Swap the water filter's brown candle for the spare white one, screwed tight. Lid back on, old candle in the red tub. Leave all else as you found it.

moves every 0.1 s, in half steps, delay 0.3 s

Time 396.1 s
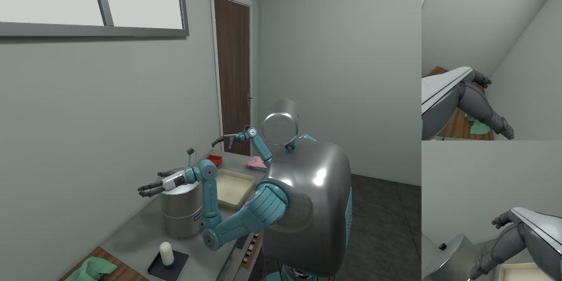C524 R505635527443521421419499558096t515488623i521606624m504606625e589677515 L433612414408519535536504593096t515512623i521394624m504394625e491674402

hold
R500496500 L500496500
R501484498e514482509 L503484499e503484499
R503470499e525462512 L503470499e506470494
R504456499e526448510 L503456497e509456492
R503448499e522442511 L501450498e506450495
R498444499e517440512 L500444500e504446501
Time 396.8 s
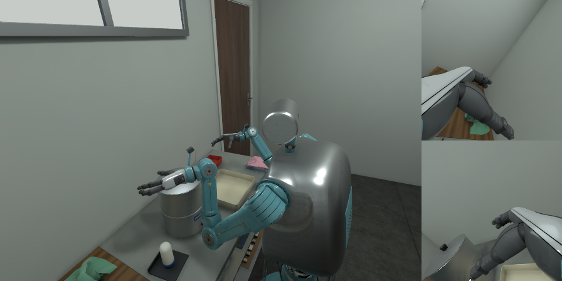C524 R505632527443521421419499558096t515488623i521606624m504606625e590676516 L434609414408519535536504593096t515512623i521394624m504394625e491673402

R499450502e515444507 L500450500502500501500e505450497
R500458500e512450502 L500458500e509456492
R500460500e511452499 L500460500e509458492
R500460500e511452499 L500458500e508456494
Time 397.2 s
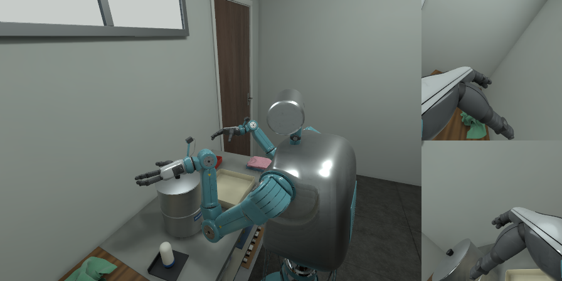C524 R506621527443521421419499558096t515488623i521606624m504606625e594664518 L434598414408519535536504593096t515512623i521394624m504394625e492662402

R500460500e511452499 L500460500e509456492
R500458500e510450501 L500458500e508456494
R499458502e510450501 L500458500e506456494
R499458502e510450503 L499458502498500499500e506456494
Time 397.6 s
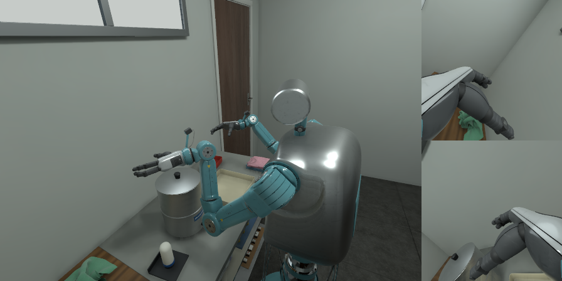C524 R506612527443521421419499558096t515488623i521606624m504606625e597653519 L434589414408518535536503593096t515512623i521394624m504394625e494653400

R498460499e510450501 L497460501e506456494
R498464499e511452499 L497464501e509460492
R499474502e513458498 L499474502e512466487
R499486502e513472500 L499486502e509482490
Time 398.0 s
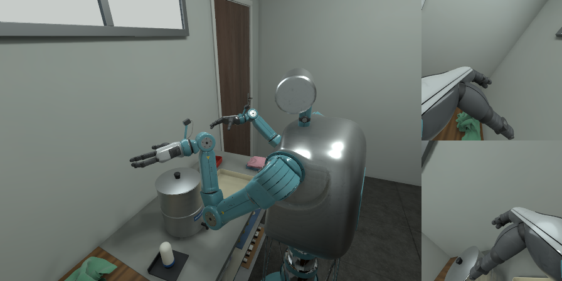C524 R506603527443521421419499558096t515488623i521606624m504606625e599642519 L434580414408519535536504593096t515512623i521394624m504394625e495643399

R499498502
hold
hold
hold
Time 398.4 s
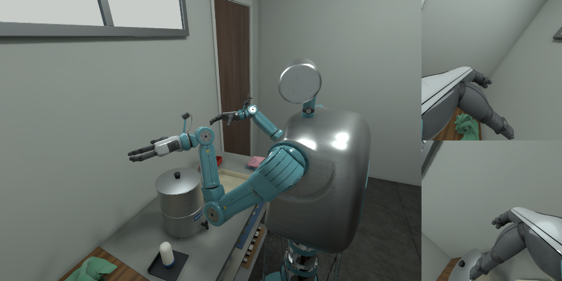C524 R506599527443521421419499558096t515488623i521606624m504606625e601633519 L434576414408519535536504593096t515512623i521394624m504394625e497636397

hold
R474510477501498492500 L508516519483508495500
R446524453499496483500 L517534539465516491500
R430530438500496479500 L520542548455518490500
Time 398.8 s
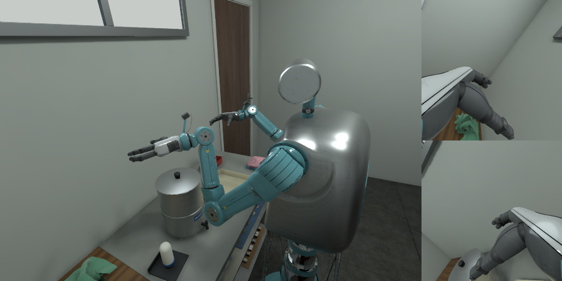C524 R505599527443521421419499558096t515488623i521606624m504606625e601633519 L434576414408519535536504593096t515512623i521394624m504394625e497636397

R426532430501496477500 L522542549453520489500
R426532424503496476500 L524544552454520487500e503508484
R426532422508498475500 L525544552456522488500t500498501i500502501m500503500e500506485
R429532419512500476500 L525548552456524486500t500492501i500508501m500508500
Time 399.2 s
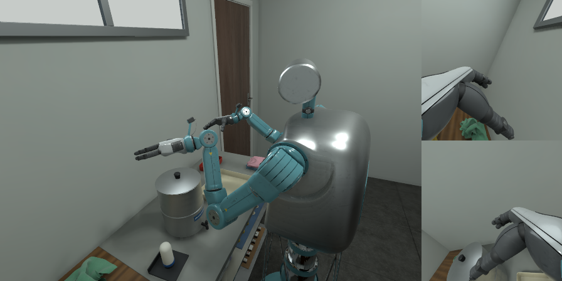C524 R494604517448528419417509556096t515488623i521606624m504606625e595632518 L437583423414534537546524585096t515512623i521394624m504394625e499639395

R434532416515500478500 L528554551459526485500t500489501i500511501m500512500
R437532413519502479500e442476479 L531558548461530483500t500488500i500513500m500512500
R438532411525504481500e446460493 L534562546464532480500t500488500i500511500m500512500
R439532409532506485500e444456491 L535568543467534477500t500495500i500501500m500502500
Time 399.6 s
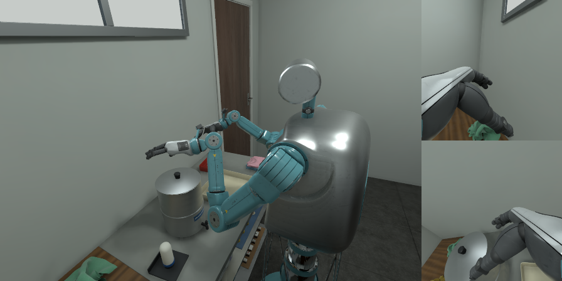C524 R479612500456541420419520555096t515488623i521606624m504606625e582629515 L443594434424554536562544565092t515507624i521400626m504399625e500640392

R442532410537508489500t500502501i500498501m500497500e436464469 L535570541472536476500t500489501i500506501m500504500
R444528413544512495500t500508501i500492501m500492500e434474450 L537570537476536476500t500497500i500502500
R447522416548512501500t500511501i500489501m500488500e437476440 L534564532480532477500t500496500m500505500
R457512432546510506500t500512500i500487500m500488500e451476451 L528552526483526480500i500502499m500505500
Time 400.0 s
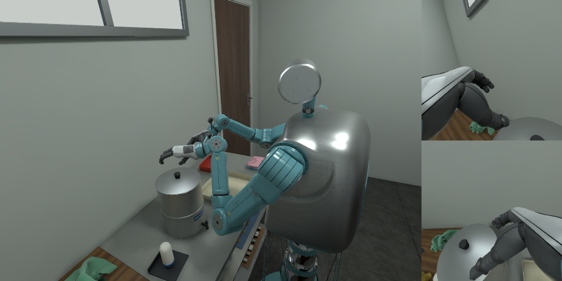C524 R466620482460561432423519562096t515488623i521606624m504606625e570622512 L451609443442573536581547536070t515495624i521410626m504410625e503643390

R470504457535508509500t500512500i500489500m500488500e466478468 L519536519490518486500t500493500i500503500m500503500
R485502481519504506500t500512500i500489500m500488500 L510518509494510492500t501481498i500512499m500506499
Rt500510501i500494501m500496500 L503506503t500501500i500501500m500501500
Rt500502500i500499500m500499500
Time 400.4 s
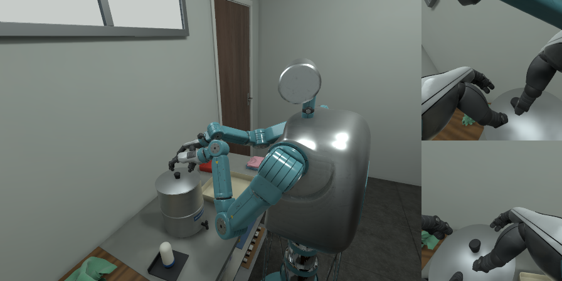C524 R456624468456578456428499569081t515499624i521594625m504595625e557616501 L457621449460584535591538513062t515491625i521414625m504414625e506645388

Rt500503500i500498500m500499500
Rt501514498i500490499m500493499 Lm500499500
Rt500499500i500501500m500499500
Rt500498500i500501500m500499500 L496502492
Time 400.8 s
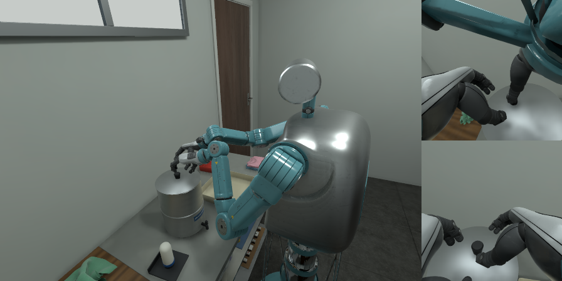C524 R454625466453580463429491570061t515510625i521585626m504587625e555615499 L459623450464587535593535508056t515488625i521417625m504417625e507646388

L487510469
L476516444
L462516429e496510425
L450512421e490504419
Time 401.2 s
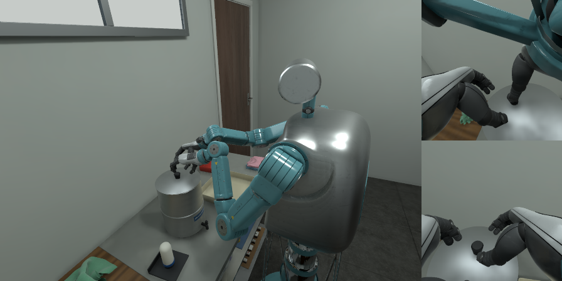C524 R454625466453580463429491570055t515513624i521583626m504584625e555615499 L459623450464587535593535508059t515491625i521416625m504416625e507646388

L438506417e487498420
R497506497t500504500i500496500m500496500 L431502419e487492429
R490524493t500505500i500495500m500495500e498496499 L427496424e484488438
R485542489m500495500e496492501 L429494433e485486449
